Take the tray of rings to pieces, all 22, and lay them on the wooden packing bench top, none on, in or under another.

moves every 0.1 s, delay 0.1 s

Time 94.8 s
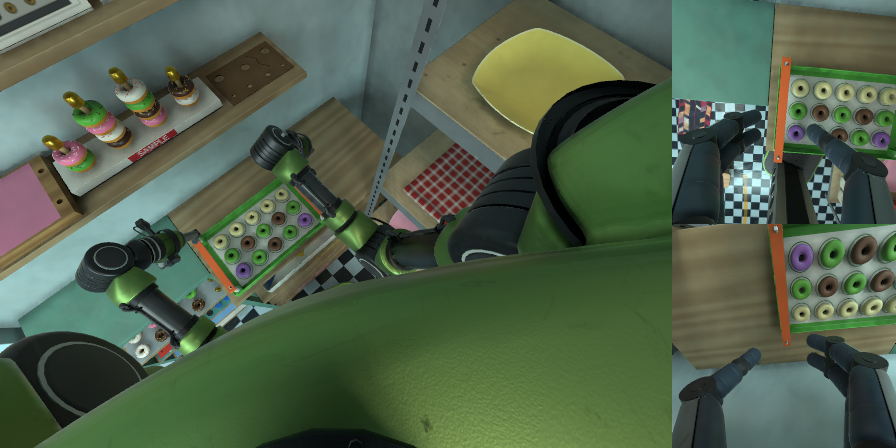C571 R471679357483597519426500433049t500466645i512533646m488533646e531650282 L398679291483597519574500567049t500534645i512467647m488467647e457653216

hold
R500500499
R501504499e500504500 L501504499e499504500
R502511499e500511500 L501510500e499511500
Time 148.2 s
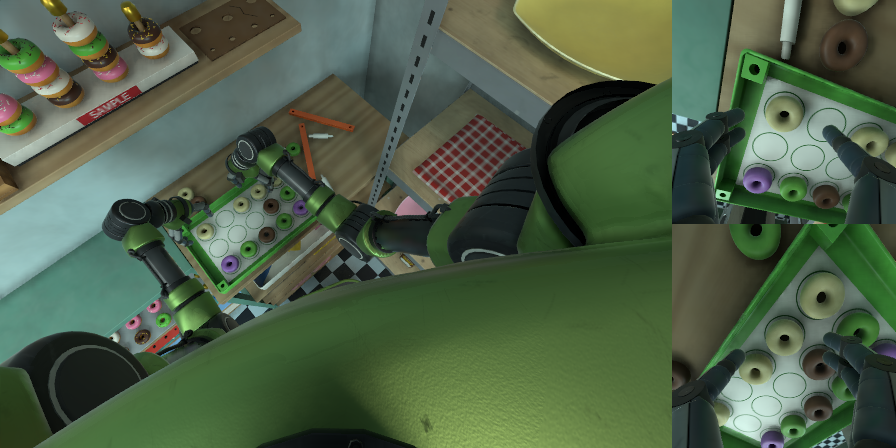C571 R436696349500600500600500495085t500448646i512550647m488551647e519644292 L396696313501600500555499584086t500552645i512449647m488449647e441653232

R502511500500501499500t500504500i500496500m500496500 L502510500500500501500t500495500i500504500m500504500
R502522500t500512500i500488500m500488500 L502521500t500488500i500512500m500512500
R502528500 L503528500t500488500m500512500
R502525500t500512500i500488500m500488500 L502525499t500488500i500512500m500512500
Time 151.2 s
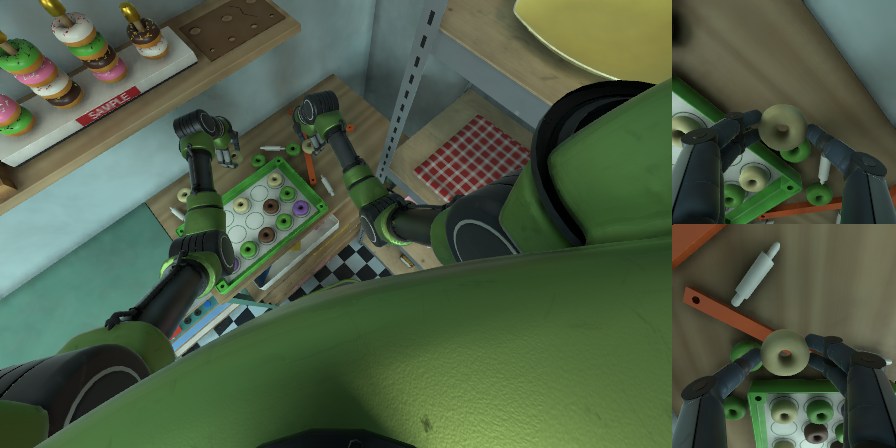C572 R481696389500600499571499430046t500468645i512531646m488532646e532645299 L417696379500600499511501599046t500532645i512468647m488468647e434637275

R517531513 L510531529501495500500
R508532506 L505533514
R503524502 L501526503
R501513499
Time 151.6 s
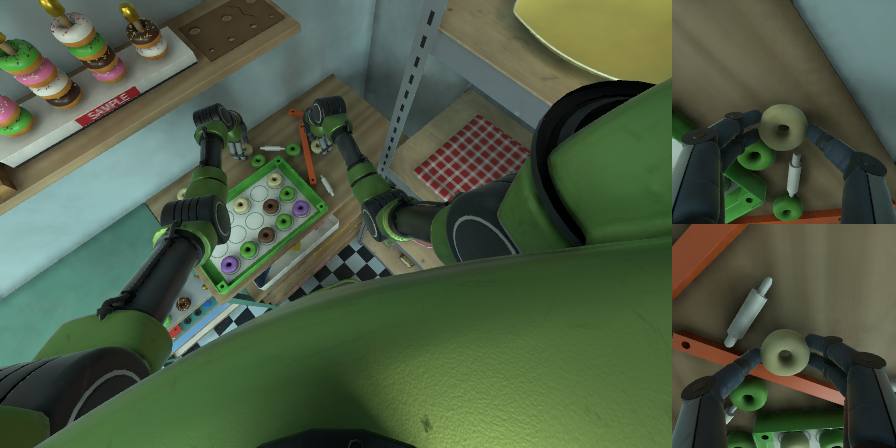C572 R486706394500600499567499425046t500468645i512531646m488532646e533644302 L420705390500600499505501600046t500532645i512468647m488468647e435625290

hold
hold
L500500498
hold
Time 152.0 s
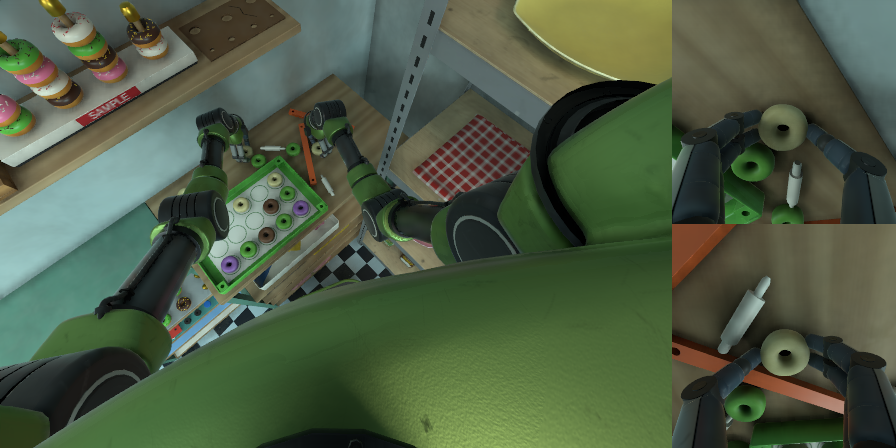C572 R487708394501600500567499425046t500468645i512531646m488532646e533644302 L420708390500600499505501600046t500532645i512468647m488468647e434623292

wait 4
Rt500504499i500497499m500496499 L500499498t500496499i500504499m500504499
R500498499t500499500i500499500m500499500 L500498498t500499500i500501500m500501500
R500497499t500498500i500502500m500502500 L500497498t500501500i500498500m500498500
R500493499t500497500i500503500m500503500 L500494498t500503500i500497500m500497500
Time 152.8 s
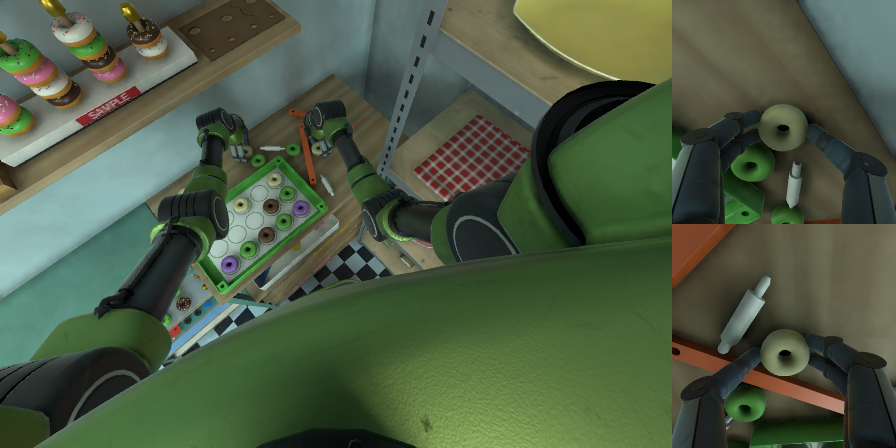C572 R486708394501600500567499425047t500467645i512531646m488532646e533644302 L420708390500600499505501600047t500532645i512468647m488468647e434623292

R499480497t500497500i500504500m500504500 L501482498t500504500i500496500m500496500
R498467492500499500500t500493500i500508500m500508500 L501471495t500508500i500492500m500493500
R493466479500494500500t500485500i500516500m500515500 L501468487501504500500t500515500i500485500m500485500
R488474464500489500500t500485500i500516500m500515500 L501472477500508500500t500515500i500485500m500486500
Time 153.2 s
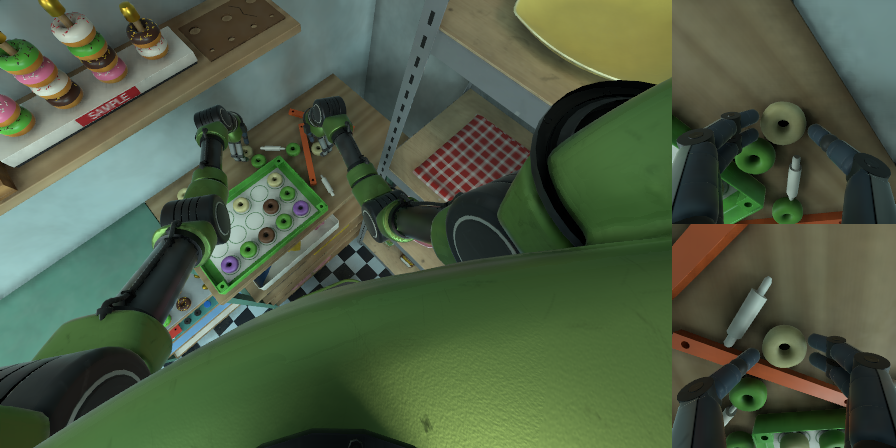C572 R486703393500600500567500426055t500463645i512535646m488536647e533645301 L420703389500600500505500600056t500537645i512463647m488463647e435625289

R482486449500484500500t500489500 L501482465500514500500t500511500i500490500
R478494440500481500500 L502490458500518500500
R476498435499480500500 L502497452500520500500
R475499433499479500500 L503499450500521500500m500499500
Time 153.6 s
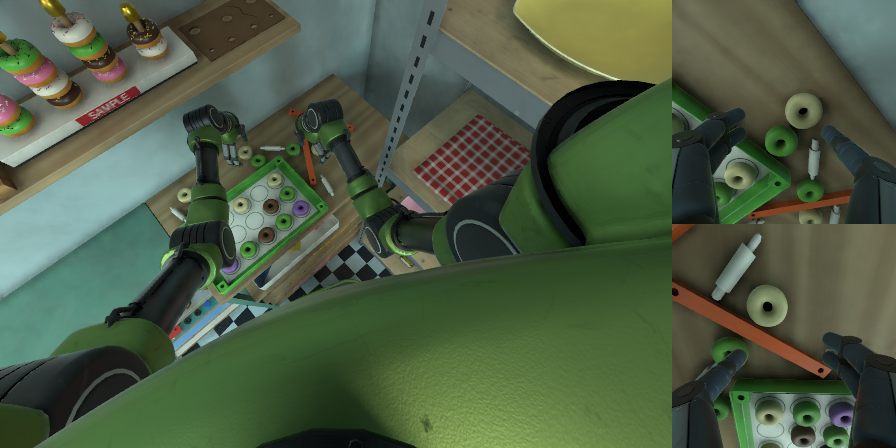C572 R481696380500600500577500437084t500449645i512550647m488550647e535648292 L420696380499600500518500598084t500551645i512450647m488450647e436635278

R475499433499479501500 L502500449500521499500
R476500433499479501500 L503500450499522499500
R476500433499479501500 L503500450499522499500
R476500433500480500500 L503500450499521500500
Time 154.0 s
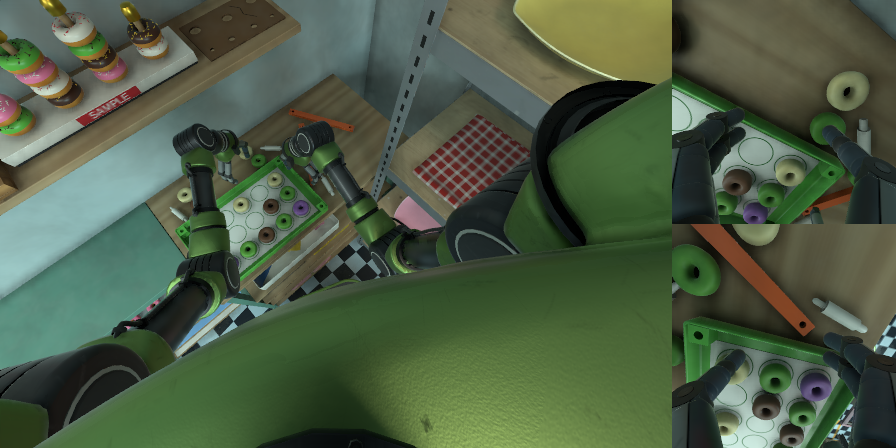C572 R473696358500600500590500457085t500448645i512551646m488551647e539652281 L421696364500600501541499591085t500552645i512450647m488450647e437644264

R476499433500480500500 L502500450500521500500
R476499434499480500500 L502500450500521500500
R478499439499481501500 L502500452500520499500
R481500447499483501500 L502500457499518499500
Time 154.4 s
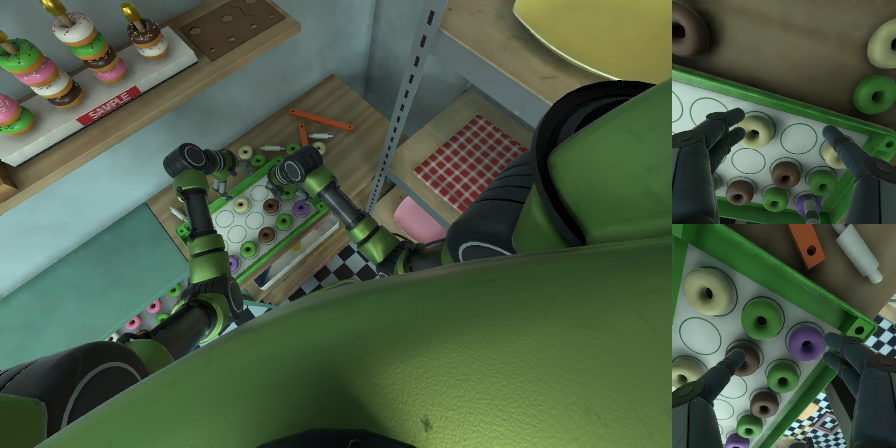C572 R465696336501600501598500479085t500448645i512551646m488551647e543653272 L422696348499600501562500579085t500552645i512450647m488450647e438649252

R488500464 L502499471499512499500
R494500481499494500500 L501499485499507500500
L501499495
hold
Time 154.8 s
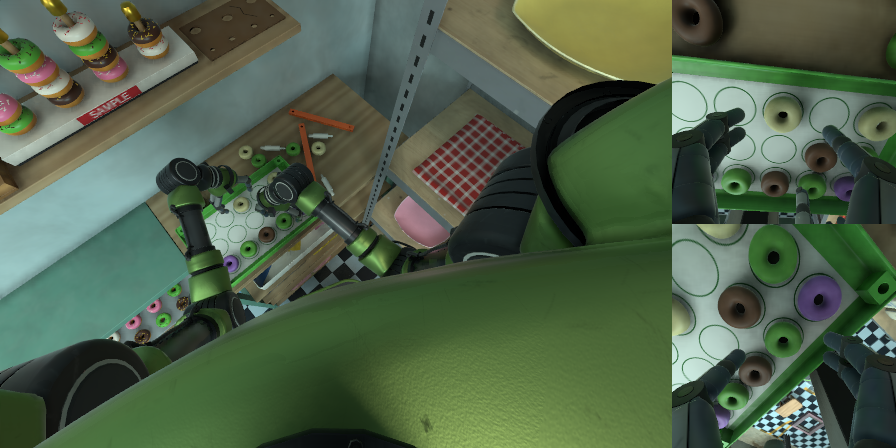C571 R460696323500600500600500494085t500448645i512551646m488551647e545653270 L422696338500600501574499567085t500552645i512450647m488450647e440651245

hold
hold
R501511499t500509500i500491500m500491500 L501511499t500491500i500508500m500508500
R501521499501500501500t500513500i500488500m500488500 L501522500t500487500i500511500m500511500
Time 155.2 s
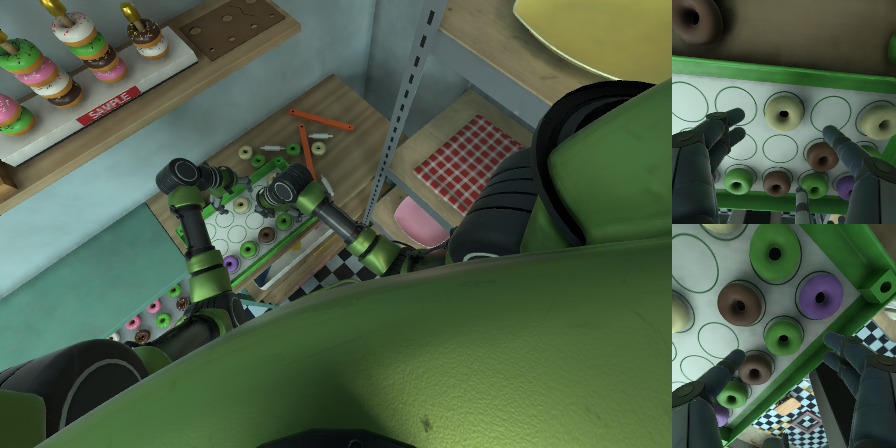C572 R460696322500600500600500494085t500448645i512551646m488551647e545653269 L422696337500600500574500567085t500552645i512450647m488450647e440651245

R501528499t500512500i500488500m500488500 L500528500t500488500i500511500m500511500
R501525500t500512500i500488500m500488500 L500525500t500488500i500512500m500512500
R500517500t500512500i500488500m500488500 L500517500t500488500i500512500m500512500
R500510500500500500500t500501500i500499500m500499500 L501510499t500497500i500503500m500503500
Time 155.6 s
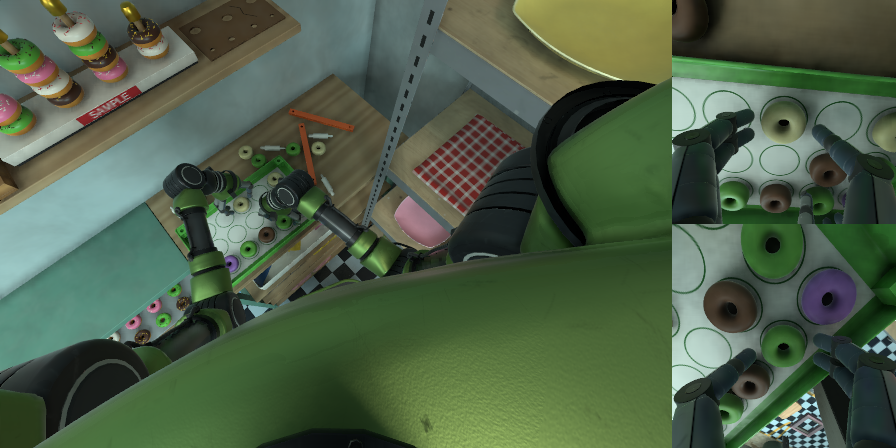C571 R460704322500600500600500494059t500462645i512538646m488538647e546653269 L422704337500600500574500567060t500538645i512461647m488461647e440651245

R501504499t500505499i500496499m500496499 Lt500496499i500503499m500503499
Rt500508498i500495499m500494499 Lt500493499i500505499m500506499
Rt500510498i500492499m500492499 Lt500490498i500508498m500508498
Li500507499m500507499
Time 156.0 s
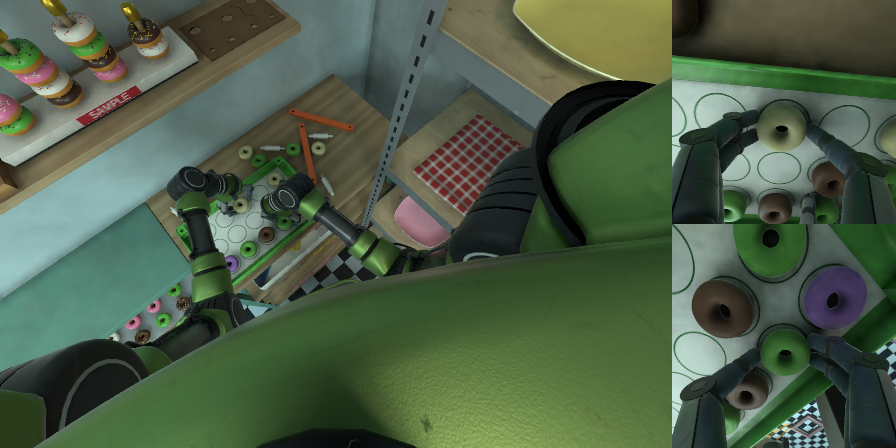C571 R460707322500600500600500495047t500468645i512532646m488533646e546653269 L422707337500600500574500567048t500532645i512467646m488467646e440651244

Rt500508499m500492499 Li500508499m500507499
Li500507499
R500494499 L500495499
R500486499500501500500m500493499 L500486499m500507499
R504475506500504500500 L496476503500498500500
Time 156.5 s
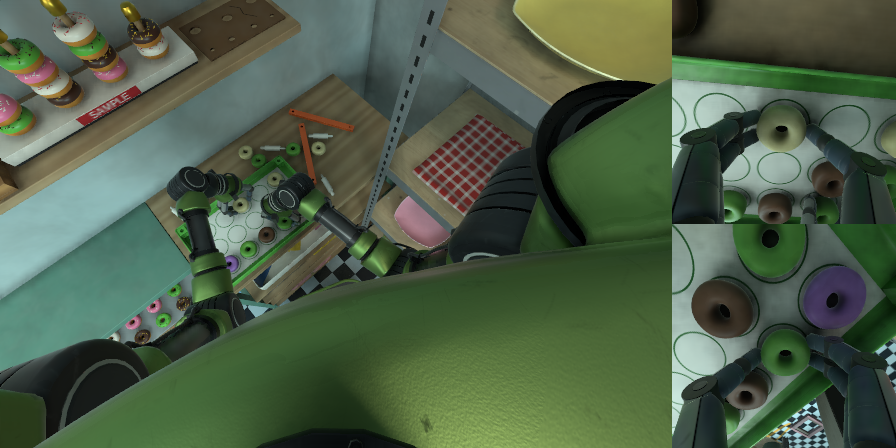C571 R460706322500600500600500494046t500469645i512531646m488532646e546653269 L422706337500600500574500567047t500531645i512468646m488468646e440651244

R512467516500508500500 L488467510500495500500
R521469532500512500500 L475469521500491500500
R530479546500514500500 L461478532499485500500
R536490556500515500500 L457490535499483500500
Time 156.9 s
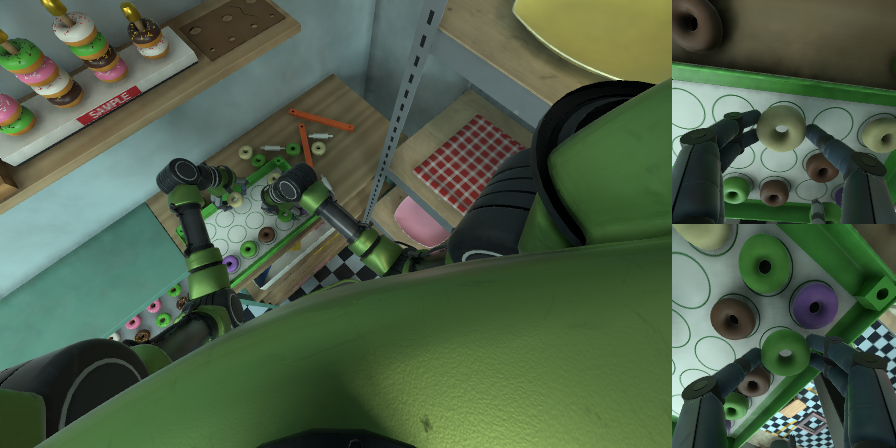C571 R463697327499600500599501487046t500469645i512531646m488532646e546653269 L419698340500600500571500570047t500531645i512468646m488468646e438650248

R539497560500515500500 L462498531500484500500
R540500562500515499500 L471504522500488501500
R540499561501514499500 L479510516500492501500
R541499561501514499500 L486516510500495501500
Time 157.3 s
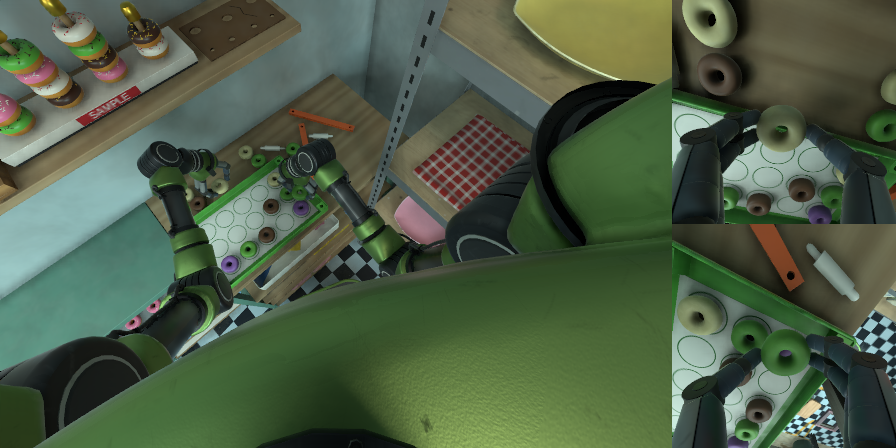C572 R475695346499600499596501470046t500469645i512531646m488532646e544653273 L406696350501600499558500582047t500531645i512468646m488468646e432646257

R541499561501514500500 L492521506
R538508557501515500500 L496521503
R532521549501515500500 L499519501
R523531535501512499500 L500516499
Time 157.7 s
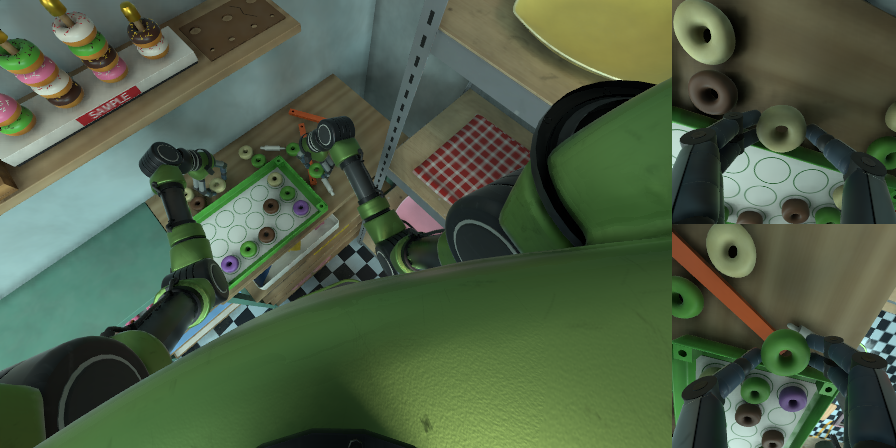C572 R487696366499600499589501455046t500469645i512531646m488532646e542652282 L402702353500600499554501584047t500531645i512468646m488468646e430644261

R513534519501508499500 L501513499
R506528506 L501509498501500500500
hold
R500507499
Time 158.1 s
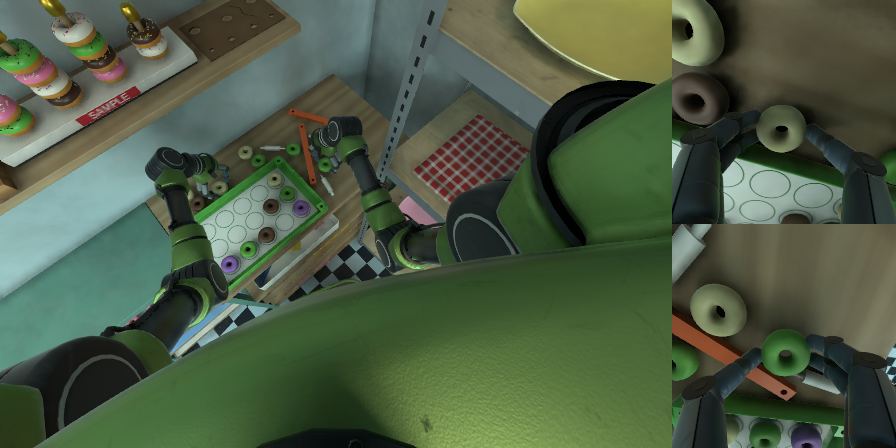C572 R493706375500600500584500446046t500469645i512531646m488532646e541651286 L402707353500600499554501584047t500531645i512468646m488468646e430644261

L500500499
hold
hold
R500498499t500506499i500495499m500494499 Lt500494499i500505499m500505499
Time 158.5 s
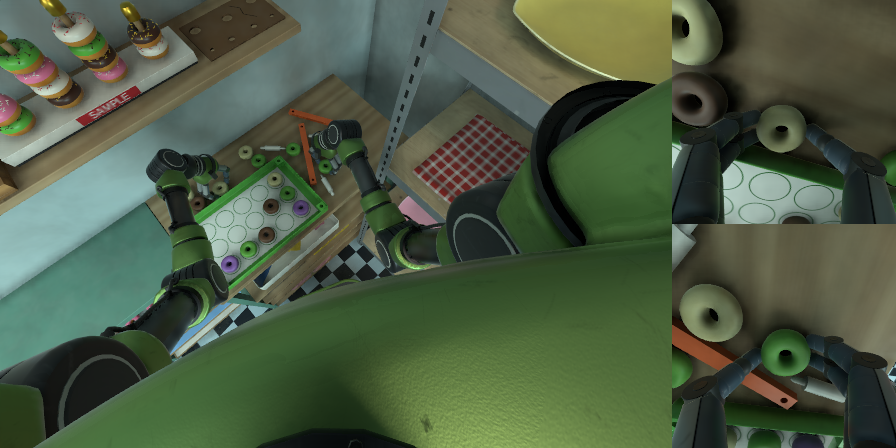C572 R493708376500600500584500445046t500469645i512531646m488532646e541651286 L402708353500600500554500584047t500531645i512468646m488468646e430644261

Rt500502500i500498500m500498500 L500498499t500498500i500502500m500502500
R501496499t500499500i500501500m500501500 L500496499t500501500i500499500m500499500
R501494499t500498500i500502500m500502500 L501493499t500502500i500498500m500498500
R500485499t500497500i500504500m500504500 L502481498t500503500i500497500m500496500
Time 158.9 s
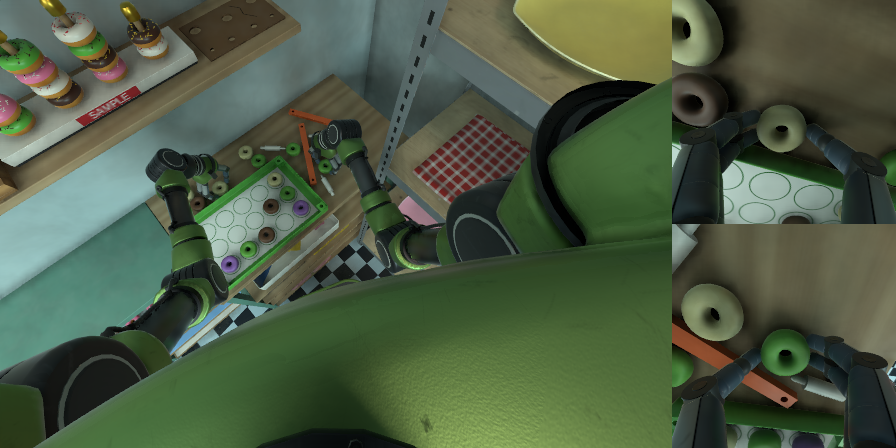C572 R493707375500600500584500446048t500467645i512532646m488533647e541651286 L402707353500600500554500584049t500533645i512467647m488467646e430644261

R498476498501499500500t500496500i500505500m500504500 L504469494500499500500t500504500i500496500m500496500
R488470495503494499500t500488500i500512500m500512500 L511467481500495500500t500512500i500488500m500488500
R477471491506490498500t500483500i500516500m500516500 L519474466500491500500t500517500i500484500m500485500
R465479486509487497500m500513500 L526485452500487500500i500487500
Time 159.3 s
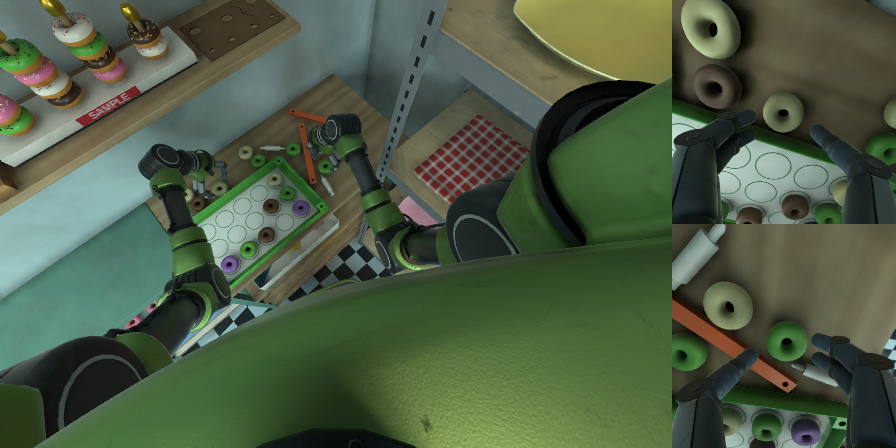C572 R491700375500600502586501448064t500460645i512540647m488541647e541651285 L404699350500600500552500586065t500541645i512459647m488459647e431645258

R457488483510486497500 L530493444500485500500
R453495482510485497500 L533497441500484500500
R451497482510485497500 L534499440500484500500
R451499482510485497500t500499500 L534499440500484500500
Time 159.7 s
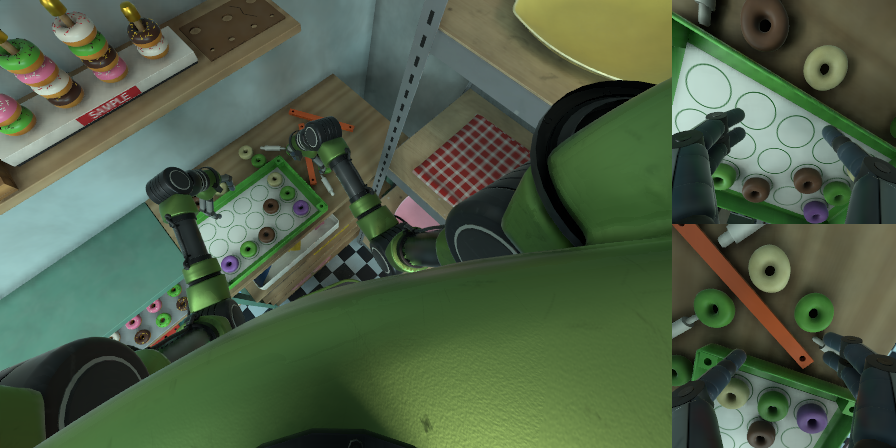C571 R477696370503599514593502463085t500449645i512550646m488551647e539651284 L414696333500600500537500593085t500551645i512449647m488450647e440652241

R451499482510485497500 L533500440499484500500
R451499482510485497500 L534500440499484500500
R452498483510485497500 L533500441499485500500
R456498484510485497500 L531499445500486500500
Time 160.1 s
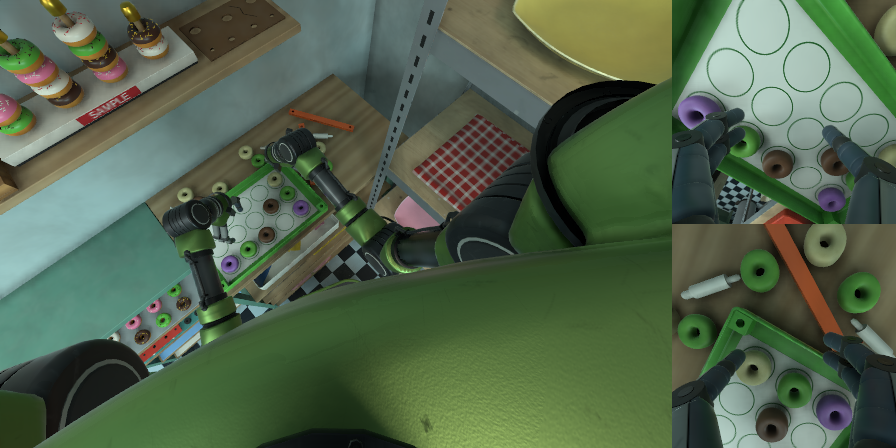C571 R461696365504597525598502480085t500448645i512551646m488551647e535651283 L425696314500600500519500598085t500552645i512449647m488449646e449653218

R464499486509486498500 L526499452500488500500
R476499490507490499500 L518499468500491500500
hold
hold
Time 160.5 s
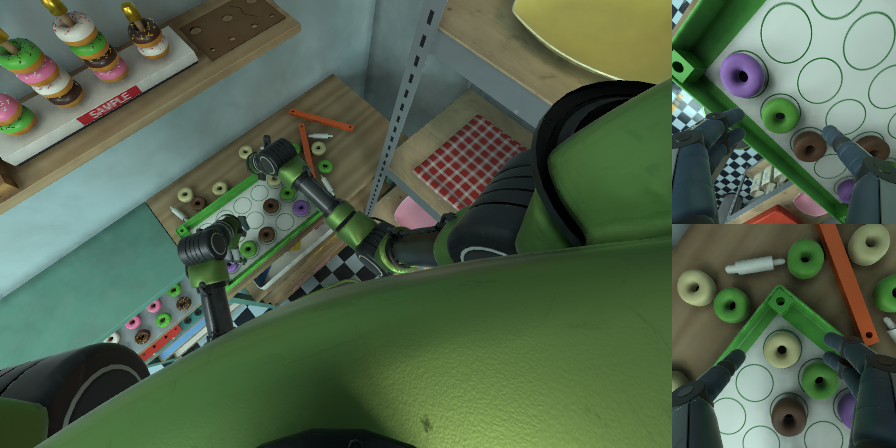C571 R450695361502594535600500494085t500448645i512551646m488551647e531650284 L432696300499600500506500600085t500552645i512449647m488449646e454650200

L501500499
hold
hold
hold
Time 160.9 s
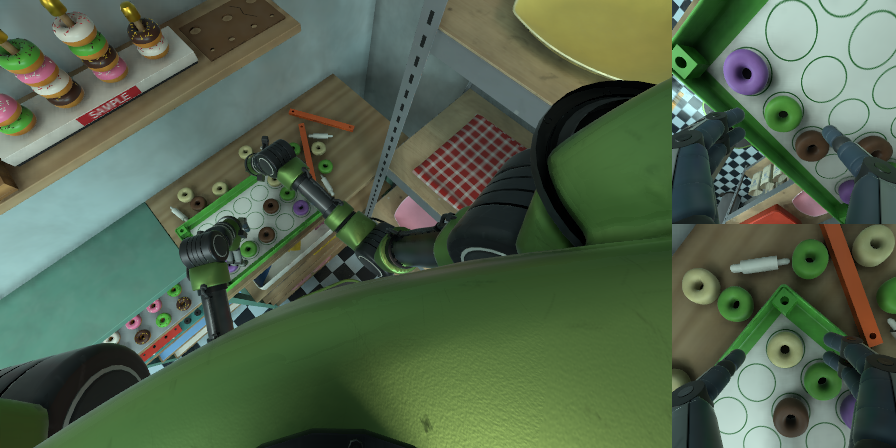C571 R449696361502593536600500495085t500448645i512551646m488551647e530650283 L433696299500600500505500600085t500552645i512449647m488449646e454649198

R501512499t500505500i500495500m500496500 L501511498t500495500i500504500m500504500
R501523499t500512500i500487500m500488500 L501522498500501499500t500487500i500512500m500512500
R502530500500500499500t500512500 L501528498m500512500
R502527500t500512500i500488500m500488500 L501525499t500488500i500512500m500512500
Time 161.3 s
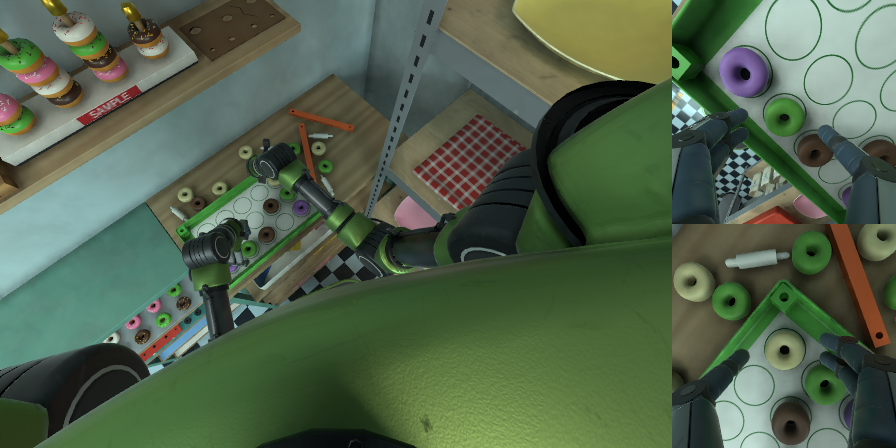C571 R449700361502593536600500495071t500455645i512543646m488544647e530650283 L433701299500600500506500600071t500544645i512456647m488456647e454649198

R501518500t500512500i500488500m500488500 L501517499t500488500i500512500m500512500
R501510499t500511500i500489500m500488500 L501510499t500490500i500512500m500512500
Rt500503500i500498500m500498500 Lt500497500i500503500m500503500
Rt500506499i500496499m500495499 Lt500494499i500504499m500504499
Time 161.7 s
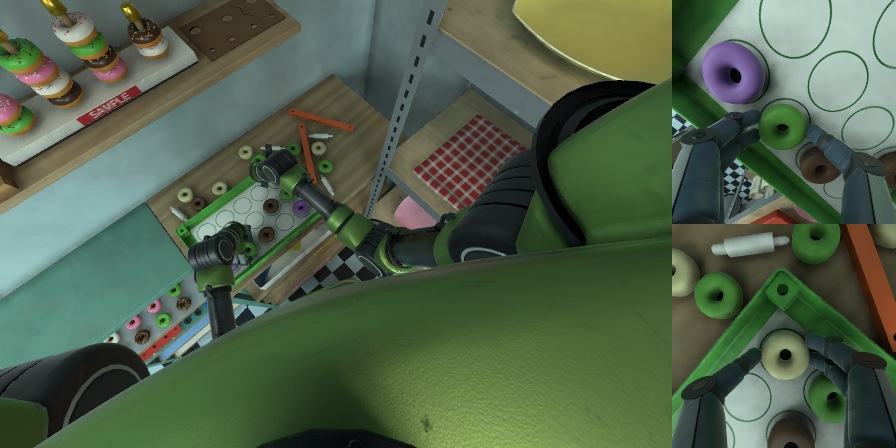C571 R449706361502593536600500495047t500468646i512530647m488533647e530650283 L433706299500600500506500600048t500532645i512468647m488468647e455649198

Rt500508498i500495499m500493499 Lt500491498i500505499m500506499
hold
Rt500508498i500494499m500491499 Lt500491498i500506499m500507499
R501502498 Li500507499
